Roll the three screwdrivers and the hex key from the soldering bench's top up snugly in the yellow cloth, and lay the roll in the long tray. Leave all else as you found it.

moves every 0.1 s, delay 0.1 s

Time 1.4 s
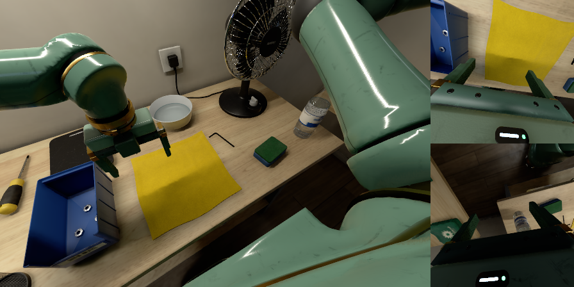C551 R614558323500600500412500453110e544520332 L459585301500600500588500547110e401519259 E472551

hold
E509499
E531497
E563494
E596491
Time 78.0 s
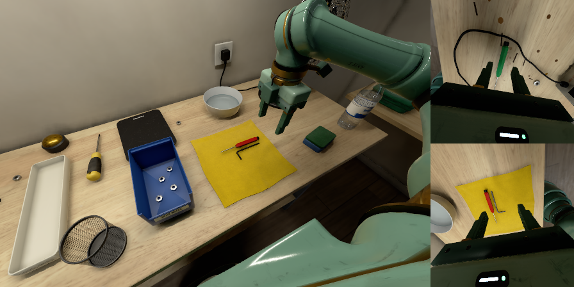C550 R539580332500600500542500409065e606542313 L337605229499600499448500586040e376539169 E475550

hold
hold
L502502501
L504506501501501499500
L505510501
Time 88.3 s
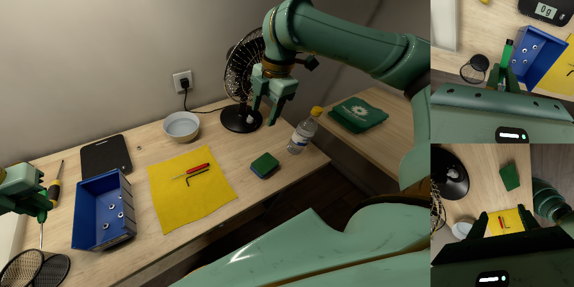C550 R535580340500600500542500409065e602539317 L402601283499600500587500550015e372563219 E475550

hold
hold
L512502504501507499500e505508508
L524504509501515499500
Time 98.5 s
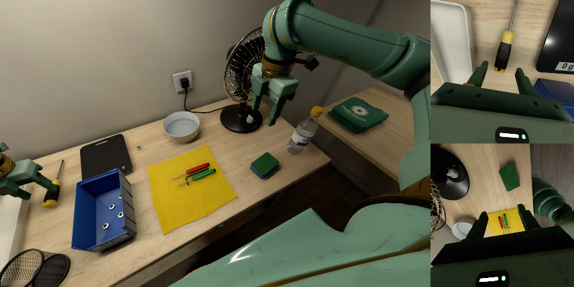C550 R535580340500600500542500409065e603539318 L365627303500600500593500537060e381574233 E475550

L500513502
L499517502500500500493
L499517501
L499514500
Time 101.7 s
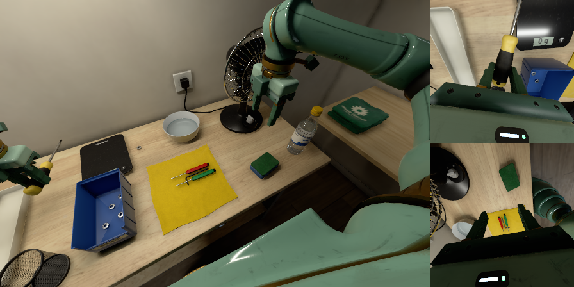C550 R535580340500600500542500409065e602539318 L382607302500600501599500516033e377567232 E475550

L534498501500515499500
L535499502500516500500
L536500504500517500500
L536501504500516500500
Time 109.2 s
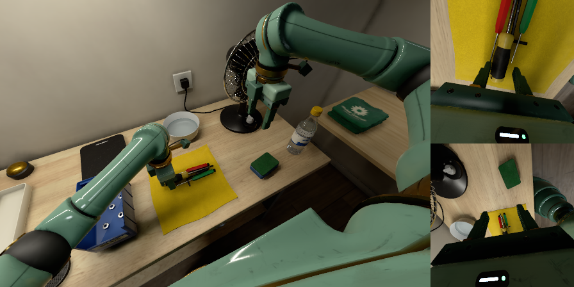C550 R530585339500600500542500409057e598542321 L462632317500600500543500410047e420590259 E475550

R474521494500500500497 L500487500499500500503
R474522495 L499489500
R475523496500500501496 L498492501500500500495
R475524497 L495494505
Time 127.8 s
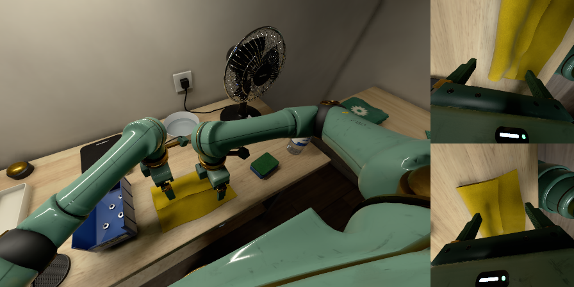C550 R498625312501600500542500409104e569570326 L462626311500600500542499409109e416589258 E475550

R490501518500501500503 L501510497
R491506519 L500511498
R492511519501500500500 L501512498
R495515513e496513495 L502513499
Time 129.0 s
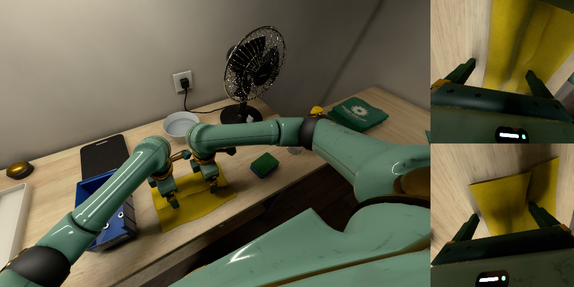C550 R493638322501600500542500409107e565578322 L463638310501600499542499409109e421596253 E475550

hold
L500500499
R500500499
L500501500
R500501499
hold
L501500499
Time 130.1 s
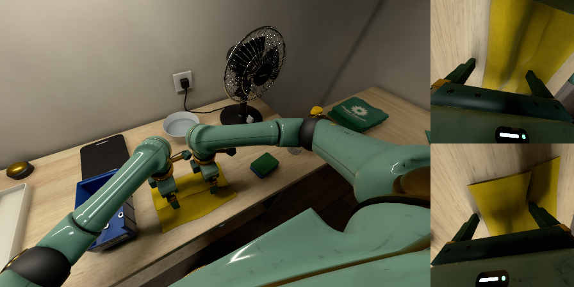C550 R493638322501600500542500409107e565578322 L463639310501600499542499409109e421596252 E475550

R497500502500500501491 L498500503501499501490
R497500503 L499499504
R498500504499500500495 L499499504500500500495
R498500504 L498500503
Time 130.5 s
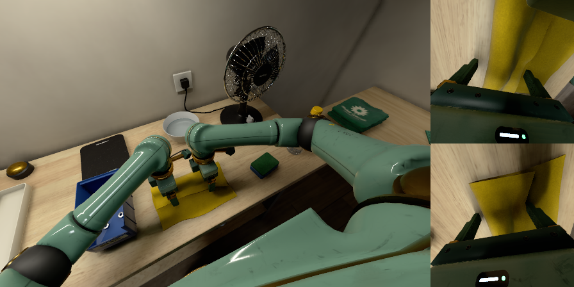C550 R492639324500600500542500409093e564579322 L463639311500600500543500410095e421596253 E475550

R498500503500500500496 L498500503500500500496
R498500503 L498500503
R498499504501500500495 L499500503501500500495
R498499504 L499499504
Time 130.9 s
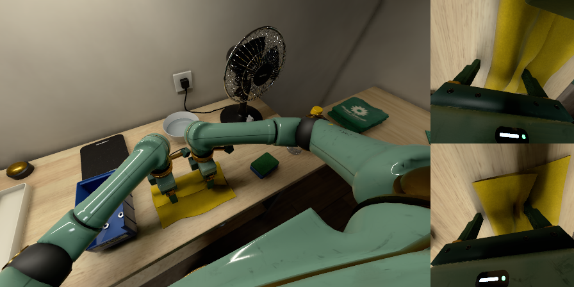C550 R491639325500600500542500409084e563578322 L462639313500600500543500410086e421595254 E475550

R498500504500500500496 L498499503500500500495
R498500504 L498499503
R498500504500500500495 L498500504500500500495
R498500504 L498499504
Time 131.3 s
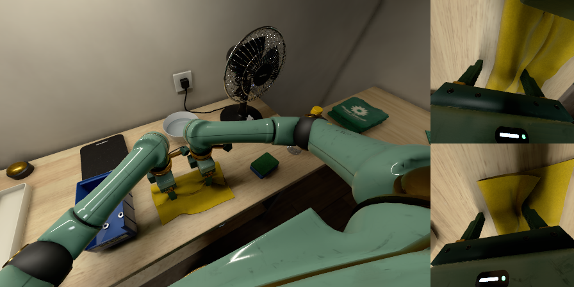C550 R490639327500600500542500409075e562578323 L461639315500600500543500410076e422595255 E475550

R499500504500500500495 L498499503500500500495
R499499504 L498500503
R498499504500500500496 L498500503501500501496
R498500503 L498499503
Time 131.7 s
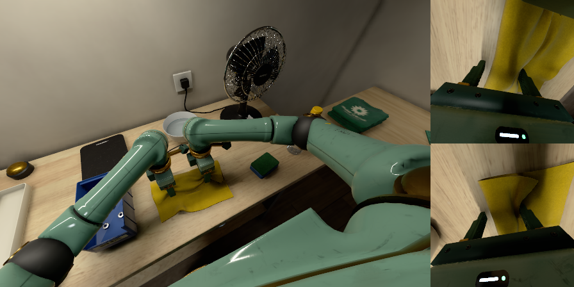C550 R489639329500600500542499409066e561578323 L460639316500600500543500410067e422594255 E475550

R498500503501500500495 L498500503500500500495
R498500504 L498500504
R498500504 L499499504
hold
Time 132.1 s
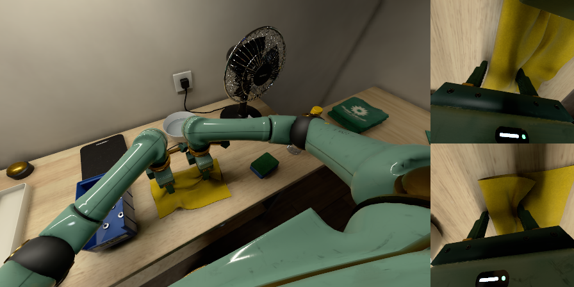C550 R488639331500600500542500409062e560578323 L459639318500600500543500410062e422593256 E475550

hold
hold
R501500501 L500499500503500501504
R501500501500499501500 L500497501508500503500
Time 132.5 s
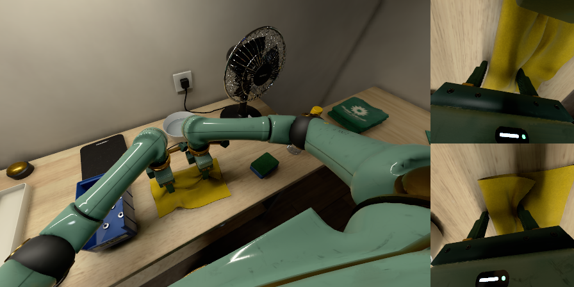C550 R488639331500600500542500409062e560578323 L459639318499600502543502410066e422593256 E475550

R501499500 L500495501512500505504
L499494501513500507500
L499494501513500507500
R500500500 L500495500513500506500
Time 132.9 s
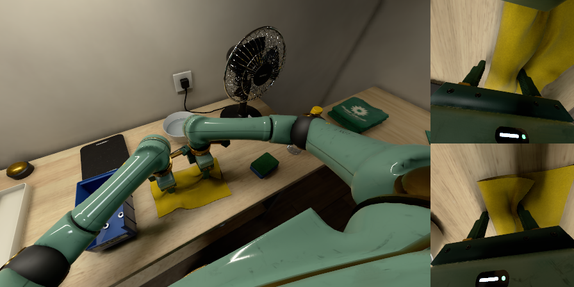C550 R489639331500600500543500410062e561578323 L459636319490597521541523412070e420596252 E475550

L501496499512500506500
L501496499512500506500
L502496499512500506496
L502496498512500505500
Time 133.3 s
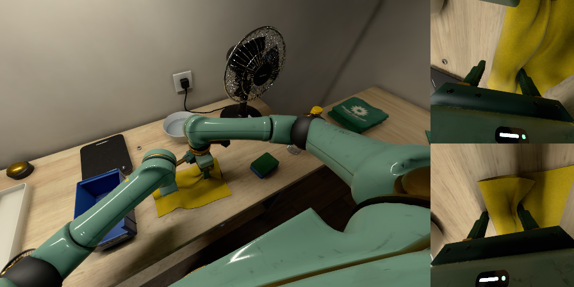C550 R489639331500600500543500410062e561578323 L460634318482590539539543418066e418598248 E475550

L501496497511500505500
L501497497510500505495
L501499497508500504500
R500500500500500500496 L500500497505500502495
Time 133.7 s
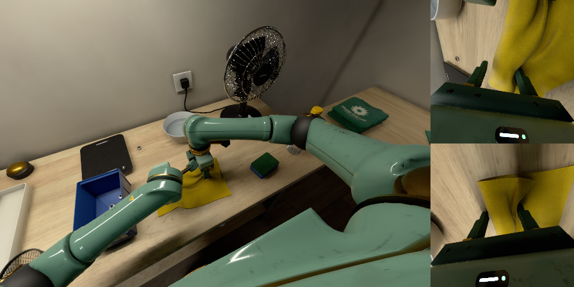C550 R489639331500600500543500410062e561578323 L460633317476582552535557426061e417600245 E475550

L500501498501500500500
R501499500500500500493 L500503499496500498496
L500504500491501496500
R501500500500500500496 L500504501488500495500
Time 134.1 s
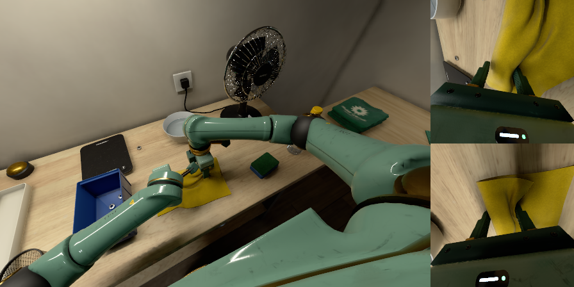C550 R489638331500600500543500410054e561578323 L460634317478585548536552423052e417600245 E475550

L500504501487500494500
L500503501487500494496
L500503500486500494500
R500500499 L500503500486500493497
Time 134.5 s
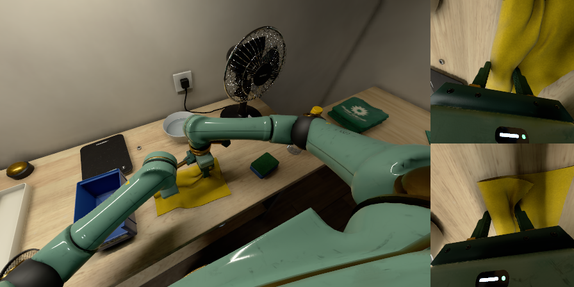C550 R489639331500600500543500410050e561578323 L460636317486595529540532414048e419598249 E475550

L500504500487500493500
L500504499488500494497
L501503499490500496500
L501503499493500497500
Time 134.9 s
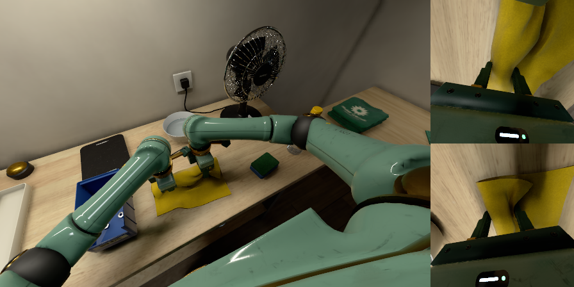C550 R489639331500600500543500410050e561578323 L460637317495599512542513410043e421596253 E475550

L500502499496500498500
hold
L500500499
hold
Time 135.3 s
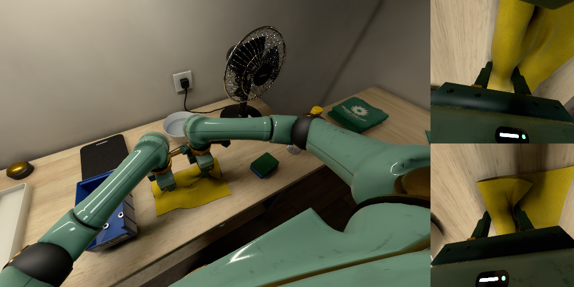C550 R489639331500600500543500410050e561578323 L460638317497600508542509410043e422595254 E475550

R500499499500500500494 L500500500500500500494
hold
hold
R500500500500500500494 L500500499500500500494
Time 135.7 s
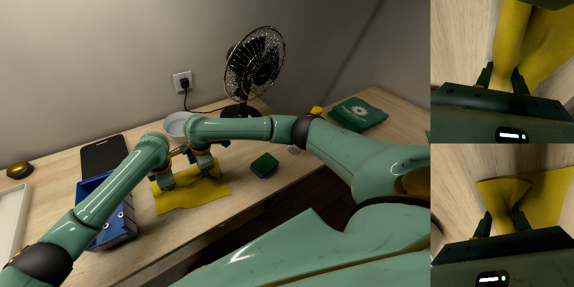C550 R489638331500600500543500410045e561578323 L460638317497600508542509410040e422595254 E475550

hold
R500500500500500500494 L500500500500500500494
hold
R500500499500500500494
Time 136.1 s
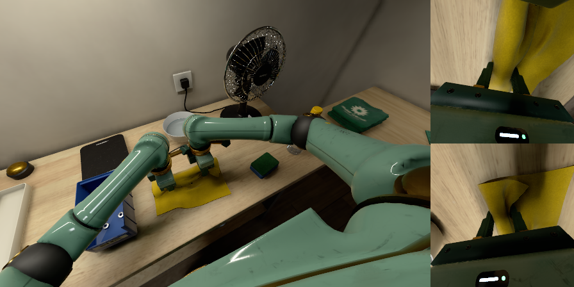C550 R489638331500600500543500410035e561578323 L460638317497600508542509409039e421595254 E475550

hold
R500501499500500500494
hold
R500501499500500500494
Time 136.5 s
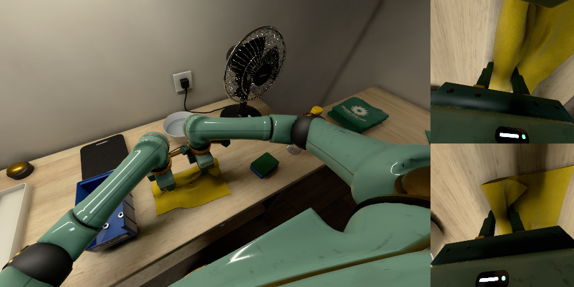C550 R489638331500600500543500410029e561578323 L460638317497600508541509409038e421595254 E475550

hold
hold
hold
R501502499500500500494
hold
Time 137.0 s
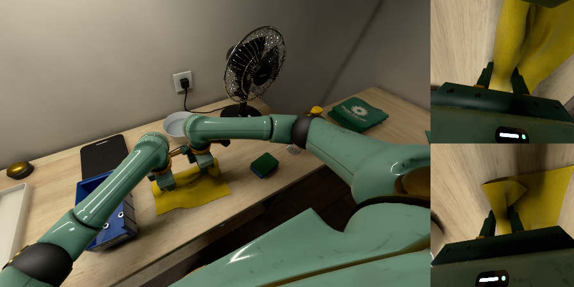C550 R489638331500600500543500410027e561578323 L460638317497600508541509409038e421595254 E475550

hold
L500501500501499501500
R500501500502500501500 L500500500502499501500
R500500500504500502500 L500499500503499502500
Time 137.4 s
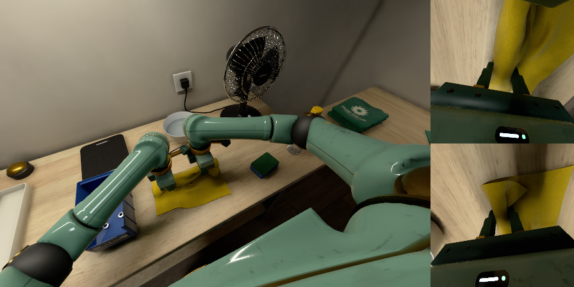C550 R489638331499600500543501410027e561578323 L460638317496600509541510409038e421595254 E475550

R500500499505500503500 L500499500506499503500
R500499499507500503500 L500498500508499504500
R500499499509500504500 L500498500509499504500
R500499500510500505504 L499498501510499504500
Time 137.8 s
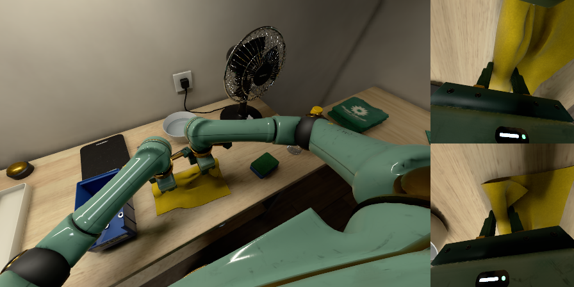C550 R489637331495599510542511410026e564579322 L460637317491598518541520411038e420597251 E475550

R500499500511500505500 L499498501511499505500
R500498499512500506500 L499498501512499506500
R500497499512499506500 L499498501512500506500
R500497499512499506500 L499497501513500506500
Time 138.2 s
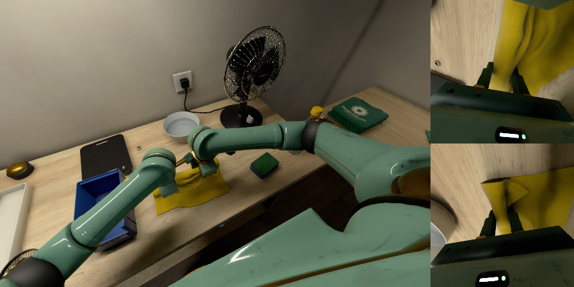C550 R489636332487595527540530414026e569581320 L460636317484592535539538416038e418599247 E475550

R500497500513500506500 L499497500513499506500
R500497500512500505504 L500499499512499506500
R500497501512500505500 L500499500512500506500
R500497501513500506500 L499498500512500506500
